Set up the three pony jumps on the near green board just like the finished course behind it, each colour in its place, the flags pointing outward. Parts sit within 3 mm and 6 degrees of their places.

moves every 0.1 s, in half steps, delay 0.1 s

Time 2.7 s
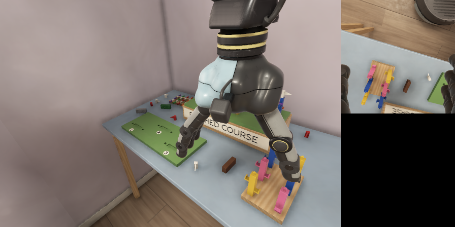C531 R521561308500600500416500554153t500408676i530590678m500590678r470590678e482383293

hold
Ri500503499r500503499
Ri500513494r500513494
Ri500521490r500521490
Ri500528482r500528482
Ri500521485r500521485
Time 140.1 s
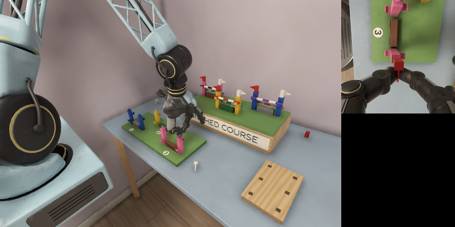C531 R499600387503599516573487568000t500489675i530595676m500508678r470595677e430438386

R500498500497500497500t500518491i500499501m500469482
Rt500512495i500497501m500477488r500499500
Rt500508497m500484492r500498500
Ri500499501r500499500
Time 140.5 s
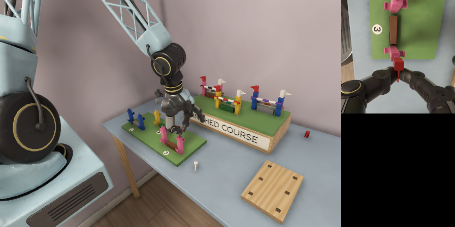C531 R499600387505599514572487568000t500489675i530593677m500508678r470594677e429437386

Ri500501500
R500502500501500503500m500483492
R501508498504500506500
R503510499504500506500
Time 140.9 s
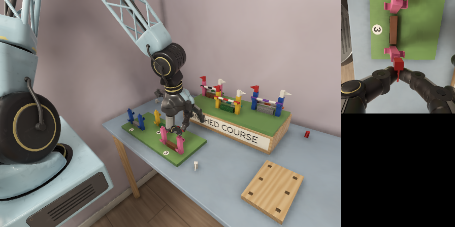C531 R499600387504599514573487568000t500488676i530593677m500509678r470594677e431438387

R501508498
R498506499
R498506499
R500506500
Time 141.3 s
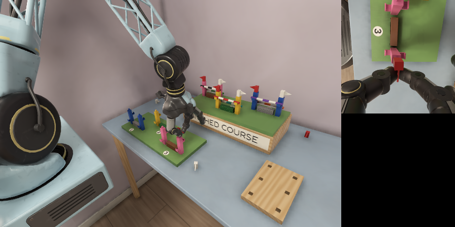C531 R499602386502599515573488567000t500488676i530593677m500509678r470594677e433439388

R500506500
R500506500
R500506500
R500504500
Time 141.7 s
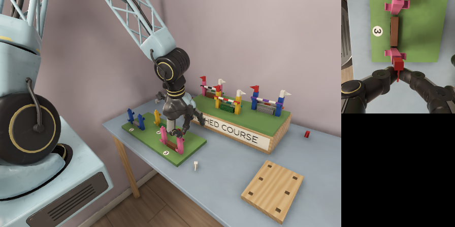C531 R499604386502599515573488567000t500488676i530593677m500509678r470594677e434439389

R501506498
R501506498
R500506500
R500504500
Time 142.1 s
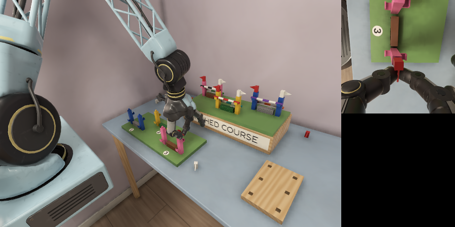C531 R499605386502599516573488567000t500488676i530593677m500509678r470594677e435440389

R500502500
hold
hold
hold
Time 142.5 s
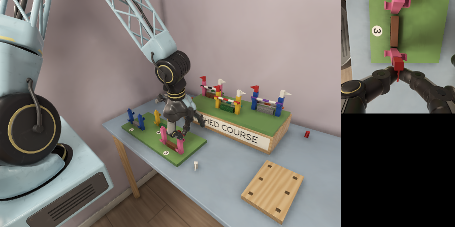C531 R499605386502599516573488567000t500488676i530593677m500509678r470594677e435440389

R500502500t500507497i500501500m500487494
Rt500502499m500496498
R500502500t500499500i500499500m500501500
Ri500499500
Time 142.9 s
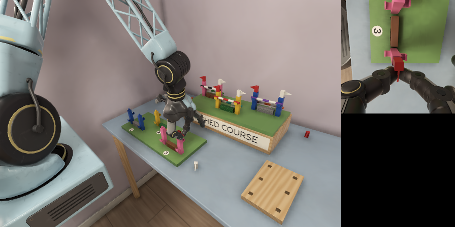C531 R499605386502599516573488567000t500488676i530594677m500510678r470594677e435440390

Rt500499500
Rt500499500m500500499
R500496500t500497500m500503500
R500492500t500492500i500511495m500508500r500510495e490496498
